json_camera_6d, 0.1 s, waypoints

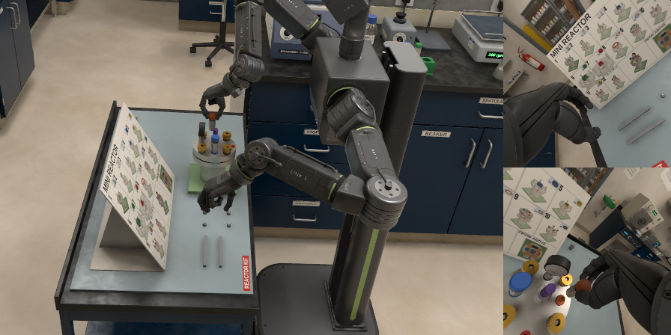R -120 -158 1818, -9 81 58, -95 -25 20, 17, tips 13 23 104, 20 52 105, 5 53 105, -9 36 47, -18 35 43. L -86 99 1489, -8 82 57, 100 4 8, 33, tips 12 -17 104, 20 -62 106, 5 -62 105, -8 -34 55, -18 -33 50. Base. Camera 1146, 8 -82 -57
{"right": {"position": [-0.120, -0.158, 1.818], "rotation": [-0.302, 0.530, -0.793, -0.949, -0.247, 0.196], "gripper": 0.017, "thumb": [0.013, 0.023, 0.104], "index": [0.020, 0.052, 0.105], "middle": [0.005, 0.053, 0.105], "ring": [-0.009, 0.036, 0.047], "little": [-0.018, 0.035, 0.043]}, "left": {"position": [-0.086, 0.099, 1.489], "rotation": [-0.044, -0.576, 0.816, 0.996, 0.042, 0.083], "gripper": 0.033, "thumb": [0.012, -0.017, 0.104], "index": [0.020, -0.062, 0.106], "middle": [0.005, -0.062, 0.105], "ring": [-0.008, -0.034, 0.055], "little": [-0.018, -0.033, 0.050]}, "base": [0.000, 0.000, 0.000]}

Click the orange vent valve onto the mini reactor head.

{"right": {"position": [-0.108, -0.149, 1.816], "rotation": [-0.301, 0.530, -0.793, -0.950, -0.240, 0.200], "gripper": 0.002, "thumb": [0.015, 0.039, 0.099], "index": [0.019, 0.044, 0.102], "middle": [0.004, 0.046, 0.101], "ring": [-0.008, 0.036, 0.047], "little": [-0.018, 0.035, 0.043]}, "left": {"position": [-0.087, 0.098, 1.490], "rotation": [-0.035, -0.574, 0.818, 0.996, 0.048, 0.076], "gripper": 0.032, "thumb": [0.012, -0.016, 0.104], "index": [0.020, -0.062, 0.106], "middle": [0.006, -0.061, 0.105], "ring": [-0.009, -0.034, 0.055], "little": [-0.018, -0.033, 0.050]}, "base": [0.000, 0.000, 0.000]}
